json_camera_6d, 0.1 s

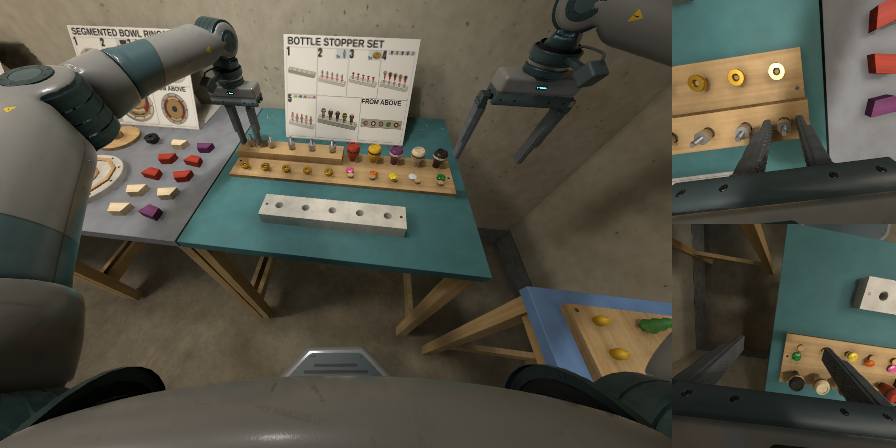R 353 -162 518, 0 59 81, -99 -10 7, 128. L -273 -270 719, 0 59 80, -99 -10 7, 40. Base. Camera 469, 0 -59 -80
{"right": {"position": [0.353, -0.162, 0.518], "rotation": [-0.121, 0.800, -0.587, -0.993, -0.100, 0.067], "gripper": 0.128}, "left": {"position": [-0.273, -0.270, 0.719], "rotation": [-0.122, 0.799, -0.589, -0.993, -0.099, 0.070], "gripper": 0.040}, "base": [0.000, 0.000, 0.000]}

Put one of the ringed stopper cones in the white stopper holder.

{"right": {"position": [0.353, -0.162, 0.519], "rotation": [-0.121, 0.800, -0.587, -0.993, -0.101, 0.067], "gripper": 0.128}, "left": {"position": [-0.272, -0.269, 0.720], "rotation": [-0.121, 0.799, -0.589, -0.993, -0.099, 0.070], "gripper": 0.000}, "base": [0.000, 0.000, 0.000]}
